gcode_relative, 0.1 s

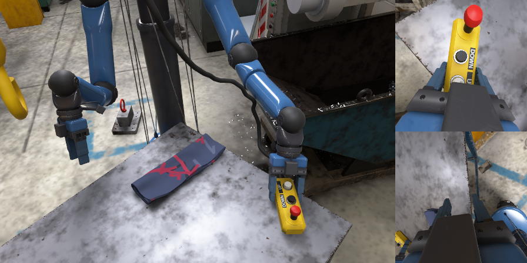R 594 -329 978, 39 -8 -92, -76 -58 -27, 52. L 822 239 880, 51 -20 -84, -26 -96 7, 65. Camera 1293 -76 1623, -73 12 -67, 22 97 -6

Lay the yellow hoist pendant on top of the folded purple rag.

T1 G91 G1 X0.1 Y0.1 Z0.0
T2 G91 G1 X-2.8 Y-1.1 Z8.0 A0.0 B0.0 C0.0 S55.7
